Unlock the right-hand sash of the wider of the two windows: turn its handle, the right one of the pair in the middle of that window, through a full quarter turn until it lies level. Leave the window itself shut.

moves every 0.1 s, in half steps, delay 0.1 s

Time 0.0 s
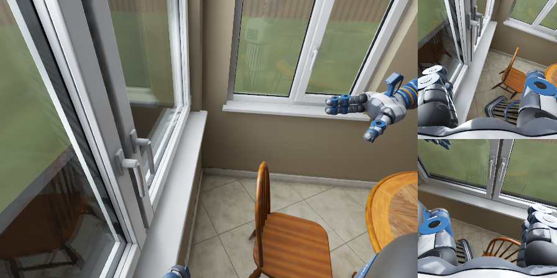C536 R592566366408536483481498598115t500428616i515570617m485570617e658484334 L475568270498549587596475516115t500572616i515429617m485429617e528484221

hold
R491502500500500496500t500504500i500495500m500495500
R476506500501502488500t500507503i500494502m500494502
R449514499504504480500t500501500i500498500m500498500
R425522499505504472500t500504499i500496499m500496499
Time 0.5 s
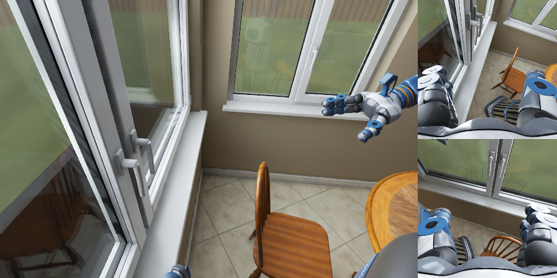C536 R586568366411544485482498598111t500433617i515566618m485566618e657483333 L475568270498549587596475516115t500572616i515429617m485429617e528485221

R410524499503506468500t500508499i500491499m500491499
R403524500504508470500t500510499i500490499m500490499
R402526501504508474500t500510499i500490499m500490499
R402526501503506477500t500505500i500498500m500498500
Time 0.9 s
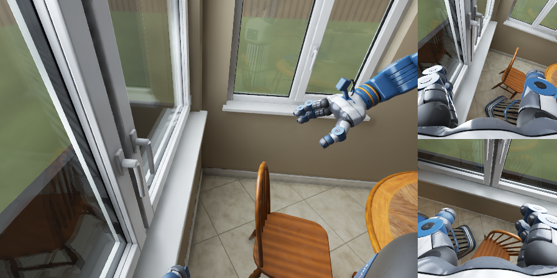C536 R562575366424564490487499599090t500443616i515555617m485555617e648484338 L475568270498549587596475516115t500572616i515429617m485429617e528485221

R403524498502506479500t500510501i500492501m500492501
R401524499503508483500t500501500i500497500m500497500
R401526499501508488500t500506500i500492500m500492500
R401526499501506493500t500509499i500490499m500490499
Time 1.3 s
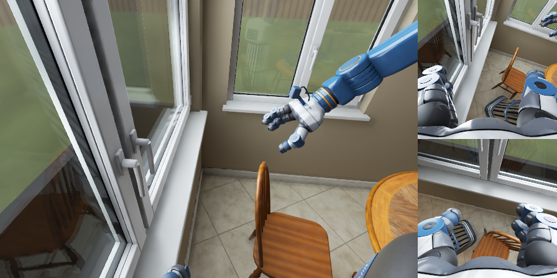C536 R542580366431572494491499600081t500447617i515551618m485551618e631488344 L475568270498549587596475516115t500572616i515429617m485429617e528485221

R403526498500506496500t500510499i500489499m500489499
R403526500500508500500t500510499i500489500m500489500
R402528501502508504500t500512500i500488500m500488500
R402528501501506506500t500504500i500497500m500497500
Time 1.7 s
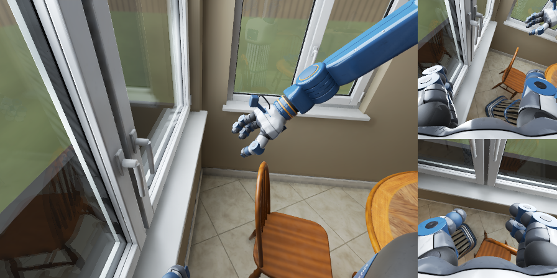C536 R518587365431572498496499600054t500460616i515537617m485537617e612495347 L475568270498549587596475516115t500572616i515429617m485429617e528485221

R403528500500506511500t500512497i500490498m500490498
R403530500500508515500t500503500i500496500m500496500
R406532501501508522500t500506498i500495499m500495499
R409532502499506527500t500513496i500489497m500489497
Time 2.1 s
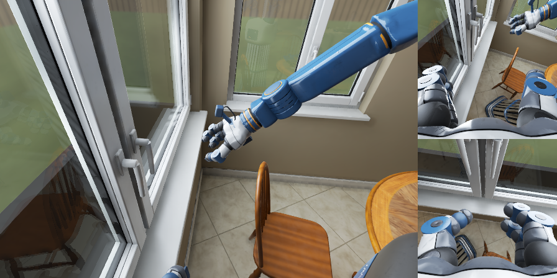C536 R498593364424565501500499600044t500466615i515533617m485533617e602512356 L475568270498549587596475516115t500572616i515429617m485429617e528485221

R414528508499508531500t500502500i500498500m500498500
R421526509500508535500t500507499i500494499m500494499
R434524510503508536500t500494503i500505502m500505502
R449520508504506533500
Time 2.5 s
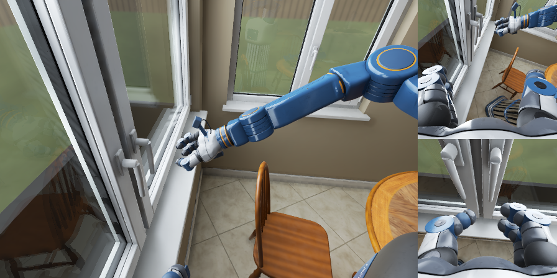C536 R479600365410543505506500600036t500471615i515529616m485529616e601547369 L475568270498549587596475516115t500572616i515429617m485429617e528485221

R464514508502506528500
R476512506501504522500
R488508503501502513500
R496504502t500499500
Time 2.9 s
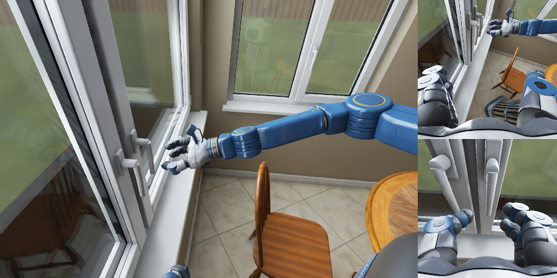C536 R475602366405532508508500600043t500467616i515532617m485532617e601567368 L475568270498549587596475516115t500572616i515429617m485429617e528485221

hold
R502500499501500502500
hold
hold
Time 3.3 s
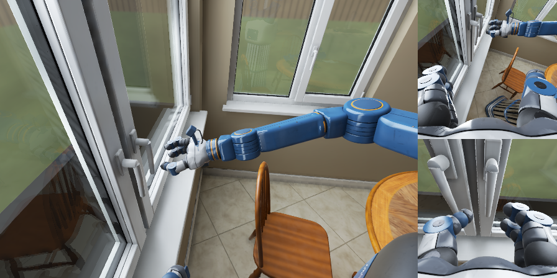C536 R475602366405531508508500600044t500466616i515533617m485533617e602568368 L475568270498549587596475516115t500572616i515429617m485429617e528485221

R484506503t500506500i500495500m500495500
R466514507
R457518506i500495500m500495500
R457520506t500506500i500495500m500495500
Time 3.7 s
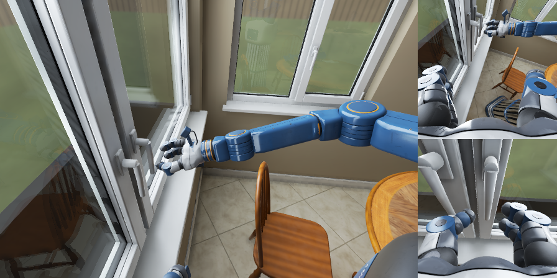C536 R467605367405531508508500600034t500471616i515528617m485528617e595569364 L475568270498549587596475516115t500572616i515429617m485429617e528485221

R463516506t500506500i500495500m500495500
R473512503t500506500i500495500m500495500
R484506503t500506500i500495500m500495500
R492504501t500506500i500495500m500495500
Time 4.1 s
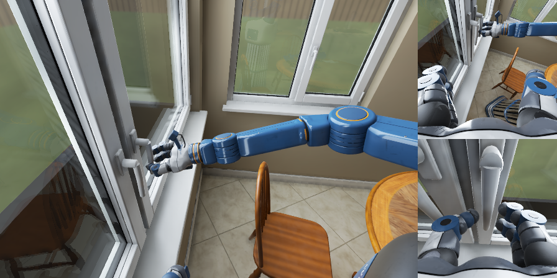C536 R462608368405531508508500600023t500478616i515523618m485523618e588570359 L475568270498549587596475516115t500572616i515429617m485429617e528485221

Rt500506500i500495500m500495500
Rt500506500i500494500m500494500
Rt500501500i500494500m500494500
Rt500500499i500494499m500494499
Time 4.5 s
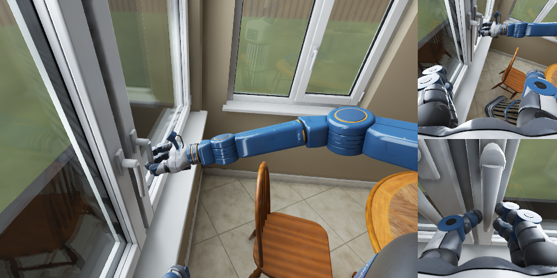C536 R461608368405531508508500600014t500482617i515519618m485518618e587570358 L475568270498549587596475516115t500572616i515429617m485429617e528485221

Ri500497499m500493500
Ri500500499m500493502
Rt500503499i500498499
Rt500507497i500496498m500497496
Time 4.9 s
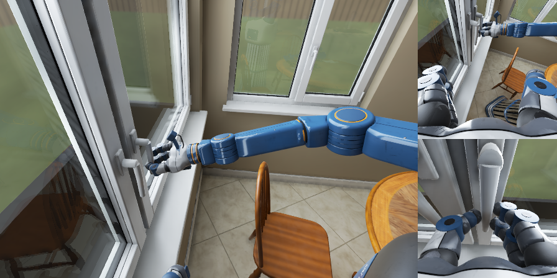C536 R462608368405531508509500600013t500480617i515517617m485515621e587570358 L475568270498549587596475516115t500572616i515429617m485429617e528485221

Rt500511495i500492497m500493493
Rt500513493i500491496m500491491
R500500500
R501498508509500500500i500491496
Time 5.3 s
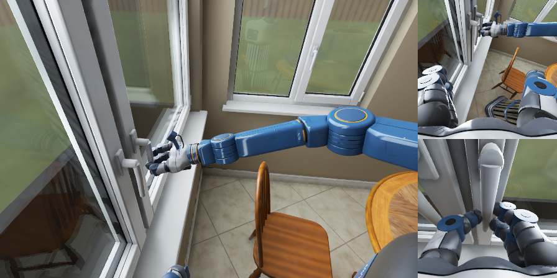C536 R462608368405531508508500600010t500482616i515515617m484513617e587571358 L475568270498549587596475516115t500572616i515429617m485429617e528485221

R502498519517500499500m501493496
R503496531525502497500i500491495
R504494542534504498500m502497498
R504490549538504496500
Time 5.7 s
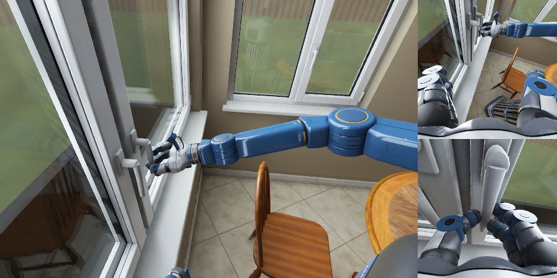C536 R462608371406530514507478597009t500480617i514515617m484509615e587571358 L475568269498549587596475516115t500572616i515429617m485429617e528485221

R503488547538504496500i502491495m501500500
R504484542540504497500
R502482539540504497500
R501480537539504498500
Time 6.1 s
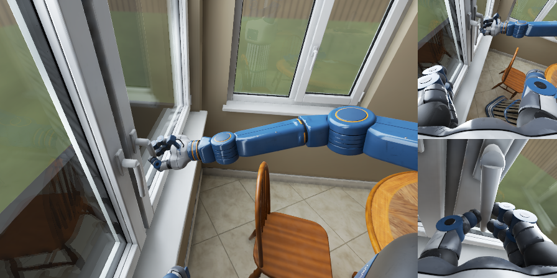C536 R462606376406528522506451587010t500480617i515514617m484510615e587570358 L475568269498549587596475516115t500572616i515429617m485429617e528485221

R501478537539504498500
R500476535539502498500
R501474530539502498500
R500470529539504500500
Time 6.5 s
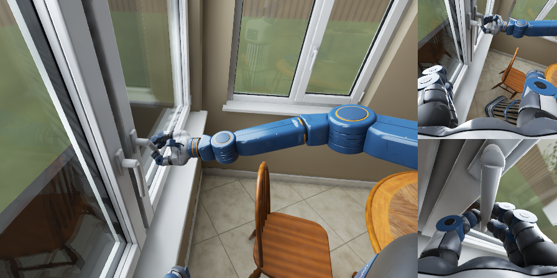C536 R463603380407523529505429570009t500480617i515514617m484510615e587569359 L475568270498549587596475516115t500572616i515429617m485429617e528485221

R499468527539504500500t500514493m501500501
R498468525539502498500
R499466522539502498500e497496499
R497464519539502500500e499498498
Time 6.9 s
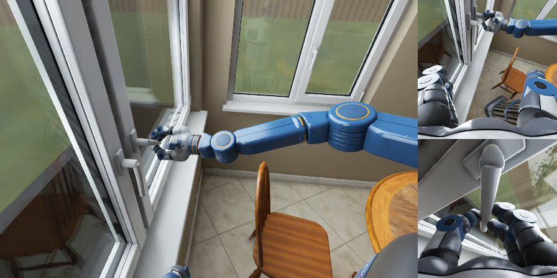C536 R463599383408516535503412548010t500480617i515514617m485510615e587568359 L475568270498549587596475516115t500572616i515429617m485429617e528484221

R497464517539502500500
R498460514539502500500
R497458512539502500500
R495456509539500500500
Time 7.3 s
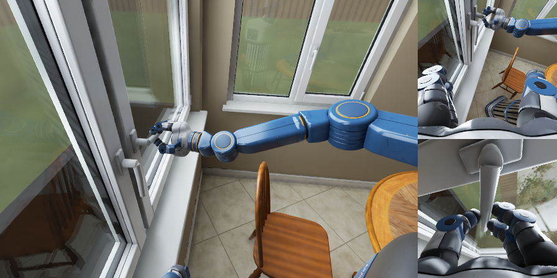C536 R463594385408508538501402521010t500480617i515514617m485510616e587566359 L475568270498549587596475516115t500572616i515429617m485429617e528484221

R496454506537500499500
R495458502530500499500t500515492m500501501
R496462500525500502500
R496470500
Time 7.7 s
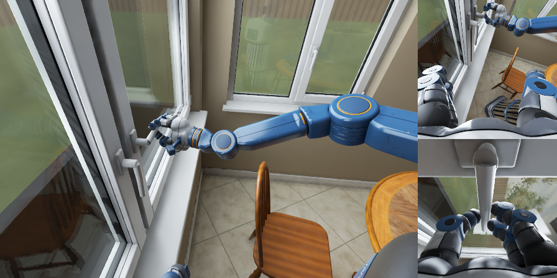C536 R463590385408502539499400502010t500479617i516513616m485511616e586563359 L475568270498549587596475516115t500572616i515429617m485429617e528484221

R494476501506502504500t500514492i499494496m500495496
Rm500495496
R496476500
hold
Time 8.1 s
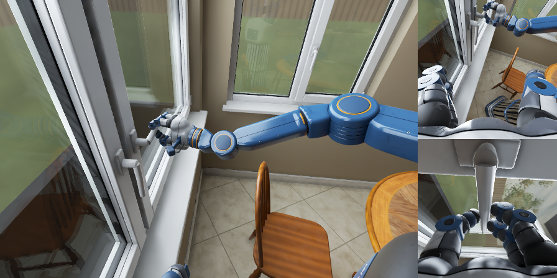C536 R463590385408502539499400501009t500479617i516512616m485509614e586562359 L475568270498549587596475516115t500572616i515429617m485429617e528484221

R496478500t500511495i500496498m500498499
R496484500t500504499i500499500m500499500
R496492500t500499500i500501500m500501500
R496498500t500499500i500501500m500502500
R494502501t500498499i500502499m500503500
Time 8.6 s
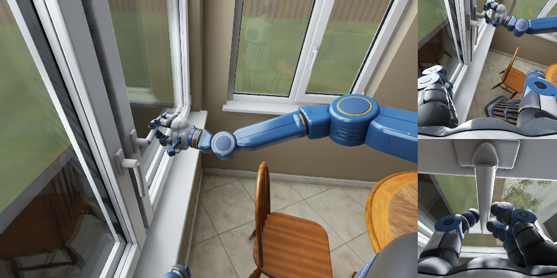C536 R463590385408500540500400500013t500476617i516514616m485510614e586563358 L475568270498549587596475516115t500572616i515429617m485429617e528484221

R494506501i500503500m500504501
R497508499t500495499i500508500m500510501
R504506498t500491499i500516501m500518502
R509504496t500487500i500521501m501525502
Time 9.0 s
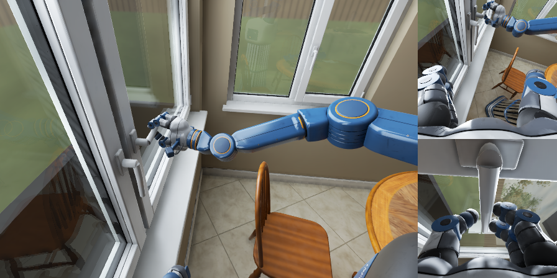C536 R463591385408500540500400500028t500471616i516523616m484521615e585565358 L475568270498549587596475516115t500572616i515429617m485429617e528484221

R524500489498498501500t500484500i500521501m500526502
R542498481495498502500t500482500i500520501m500522501 L502498499
R557496481485500507500t500481499i500520500m500519500e557496538
R563498480476500511500t500480499i500520500m500519500
